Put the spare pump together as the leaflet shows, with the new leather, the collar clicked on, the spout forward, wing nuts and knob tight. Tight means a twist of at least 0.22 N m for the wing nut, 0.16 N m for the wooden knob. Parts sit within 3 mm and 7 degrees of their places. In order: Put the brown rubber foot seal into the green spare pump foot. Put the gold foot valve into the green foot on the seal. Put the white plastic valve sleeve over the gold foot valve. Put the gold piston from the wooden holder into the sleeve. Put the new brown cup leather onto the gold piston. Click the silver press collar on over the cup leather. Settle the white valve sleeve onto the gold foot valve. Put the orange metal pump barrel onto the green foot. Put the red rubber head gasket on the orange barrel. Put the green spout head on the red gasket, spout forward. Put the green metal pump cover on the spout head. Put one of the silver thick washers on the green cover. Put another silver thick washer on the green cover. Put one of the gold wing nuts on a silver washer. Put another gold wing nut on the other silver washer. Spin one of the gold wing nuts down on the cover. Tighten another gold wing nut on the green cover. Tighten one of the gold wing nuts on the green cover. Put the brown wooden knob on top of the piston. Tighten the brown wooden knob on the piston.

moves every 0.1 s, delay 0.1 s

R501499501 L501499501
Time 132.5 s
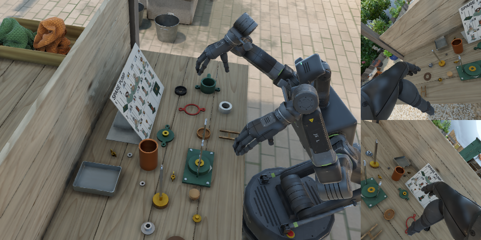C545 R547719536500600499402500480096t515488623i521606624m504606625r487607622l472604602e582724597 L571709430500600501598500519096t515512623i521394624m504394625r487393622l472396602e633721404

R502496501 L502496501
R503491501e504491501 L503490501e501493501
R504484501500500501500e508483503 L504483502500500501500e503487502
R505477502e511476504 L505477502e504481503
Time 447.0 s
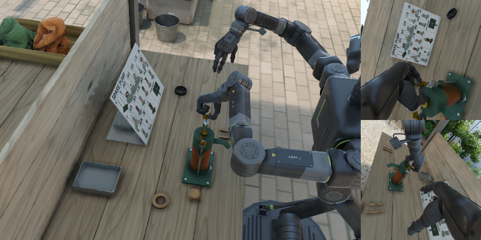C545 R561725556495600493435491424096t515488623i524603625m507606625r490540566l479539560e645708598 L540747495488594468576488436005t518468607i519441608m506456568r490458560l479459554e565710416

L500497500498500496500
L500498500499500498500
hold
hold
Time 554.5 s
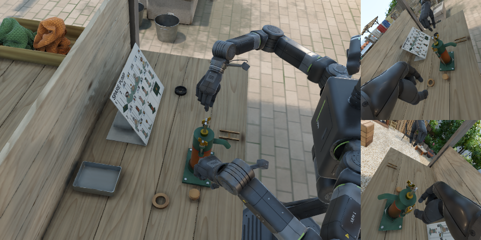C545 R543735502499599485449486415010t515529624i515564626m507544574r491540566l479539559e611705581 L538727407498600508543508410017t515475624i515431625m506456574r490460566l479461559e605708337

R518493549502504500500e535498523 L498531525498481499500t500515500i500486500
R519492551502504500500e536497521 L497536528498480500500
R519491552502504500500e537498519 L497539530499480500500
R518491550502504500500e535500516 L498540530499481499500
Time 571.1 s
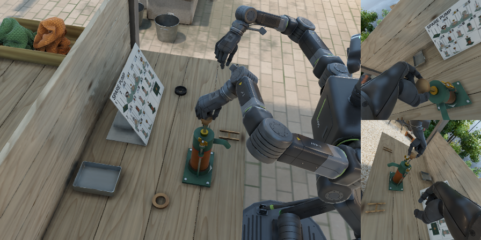C545 R562726557495600492435491425010t515529624i515564626m507544574r491540566l479539559e648704599 L539733483501600500598499481023t516479624i516428625m506456567r490460559l479460554e571677398

L499499498501555500500e499523460
L499499497501552500500m500500497l500499498
L499499497501549500500
L499499497501547500500m500499498r499499499l500499499
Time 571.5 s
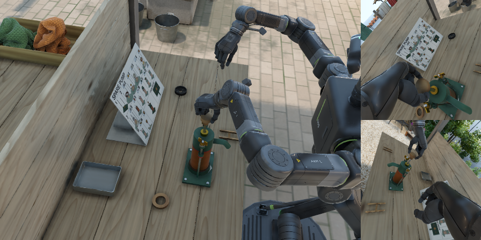C545 R562726557495600492435491425010t515529624i515564626m507544574r491540566l479539559e648704599 L539733482501600499567499426022t517479624i516428625m506456564r490459557l478459552e570684388

Re499500500 L499499498501546500500e495522499
L498499498500547500500
L498499498500548499500r500498499
L498499498500551499500e490520532
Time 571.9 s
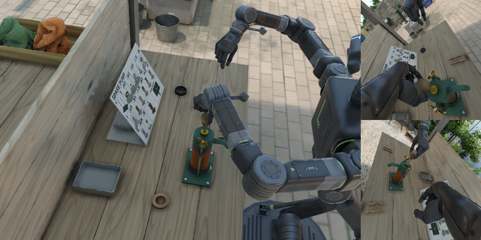C545 R562726557495600492435491425010t515529624i515564626m507544574r491540566l479539559e648704599 L539733482500600499499499400023t517479624i516428625m506455562r490458556l478458551e567696389

L498499498501554499500
L498499499500557499500
L498499499500558499500
L498499499500558500500e503493572
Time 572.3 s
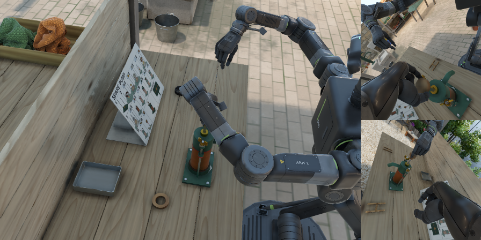C545 R562726557495600492435491425010t515529624i515564626m507544574r491540566l479539559e648704599 L539733481500600499429499429023t518478624i517427626m506455562r490457556l478458551e565700408

L499499499500542500500
L500498500500520500500
L500499498
hold
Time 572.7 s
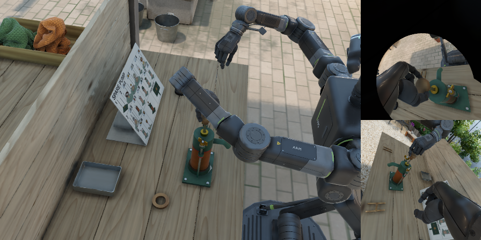C545 R562726557495600492435491425010t515529624i515564626m507544574r491540566l479539559e648704599 L538733482500600500408500461022t517478624i516427626m506455562r490457556l478458551e566699421

L500499498499500500500
hold
hold
L500499499500498500500t499485497i501517496
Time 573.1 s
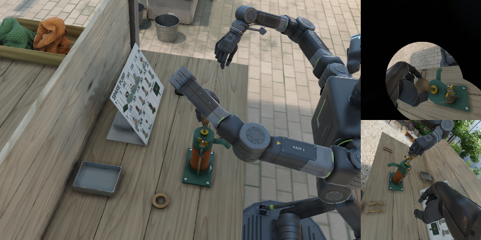C545 R562726557495600492435491425010t515529624i515564626m507544574r491540566l479539559e648704599 L538733481500600499408500461022t516478624i516427626m506455562r490457556l478458551e566698422

L500499499500497500500t500496499i500504499
L500499499500493500500t500501500i500499500
L500499499500489500500t500501500i500499500
L501499499500481500500t500502500i500499500
